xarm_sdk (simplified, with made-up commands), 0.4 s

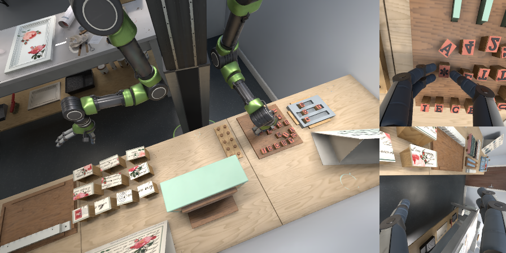R 217 -595 1082, 26 -72 -65, 22 -61 76, 126, tips 0 -75 146, 12 74 147, -12 74 147. L 254 352 902, -5 -1 -100, -19 98 0, 25, tips 0 22 145, 12 -21 147, -12 -21 147. Base. Camera 611 -22 1799, -46 -2 -89, 15 98 -10
right.set_servo_cartesian([217.3, -595.3, 1082.4, 130.3, -0.1, 20.0])
right.set_gripper_position(850)
right.move_thumb(0.0, -74.9, 145.6)
right.move_index(11.5, 73.7, 146.7)
right.move_middle(-11.5, 73.7, 146.7)
left.set_servo_cartesian([254.1, 351.7, 901.7, 179.9, -2.8, -169.2])
left.set_gripper_position(171)
left.move_thumb(0.0, 21.9, 145.3)
left.move_index(11.5, -20.7, 146.8)
left.move_middle(-11.5, -20.5, 146.6)
base.move(0.0, 0.0, 0.0)

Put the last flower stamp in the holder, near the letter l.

right.set_servo_cartesian([217.4, -595.3, 1082.4, 130.3, -0.1, 20.0])
right.move_index(11.5, 73.6, 146.8)
right.move_middle(-11.5, 73.6, 146.8)
left.set_servo_cartesian([253.7, 351.4, 890.6, 179.9, -2.8, -169.2])
left.set_gripper_position(172)
left.move_thumb(0.0, 22.0, 145.2)
left.move_index(11.5, -20.8, 146.7)
left.move_middle(-11.5, -20.6, 146.6)
base.move(0.0, 0.1, 0.0)
